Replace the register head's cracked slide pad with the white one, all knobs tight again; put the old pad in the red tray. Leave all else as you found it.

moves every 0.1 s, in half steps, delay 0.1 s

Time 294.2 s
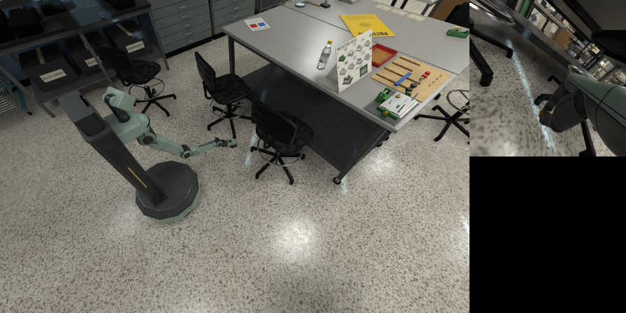C556 R487911561520597511586477547000t520543649i523563651m508554575r487552568e387832490

B499500512
B498500516
B498500519
B498500522
R499500501 B497500525
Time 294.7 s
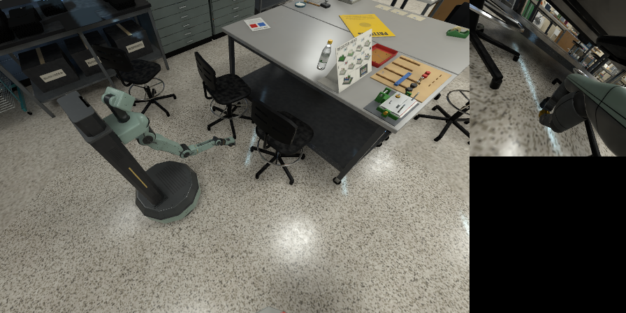C556 R481911568519597512583477551000t520543649i523563651m508554575r487552568e384832492

B496500529
B496500532
B496500536
B496500539
R499498501 B495500542
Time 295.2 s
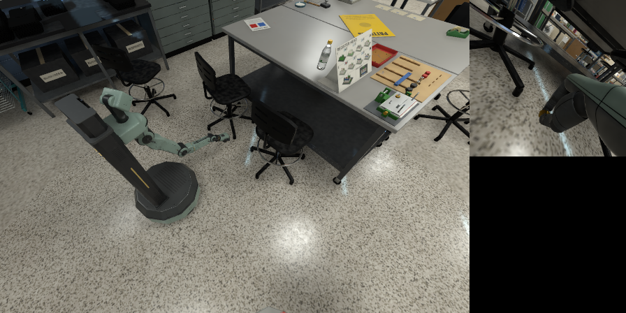C556 R463911585517597514576477561000t520543649i523563651m508554575r487552568e375832497

B495500544
B495500547
B494500550
B494500553
B494500555
